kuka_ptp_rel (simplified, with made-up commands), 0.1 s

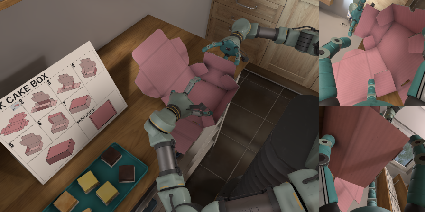R joints 56 48 -57 76 -56 85 68, 526 -157 973, -6 99 -13, -1 13 99, 142, tips 0 -82 146, 71 41 147, -72 41 147. L joints 53 43 -50 98 -73 62 164, 515 58 988, 6 -97 -25, -87 8 -49, 142, tips 0 98 138, 46 -27 146, -79 -47 142. Torso joints 326. Base. Camera 246 633 1686, 37 -50 -78, -80 -61 1

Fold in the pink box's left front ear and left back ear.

L: PTP_REL {A1 0.12, A2 0.04, A3 -0.01, A4 -0.04, A5 0.06, A6 0.08, A7 0.01}
